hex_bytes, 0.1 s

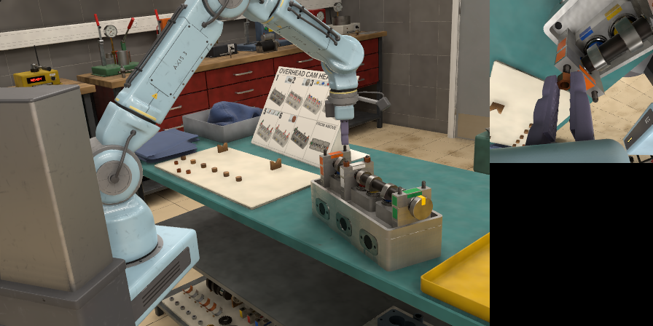R 208 353 1173, 1 100 0, -13 0 -99, 12. Base. Camera 535, -3 32 95, 100 9 0

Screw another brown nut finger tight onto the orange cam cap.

8007FC811800800800FFF800800800
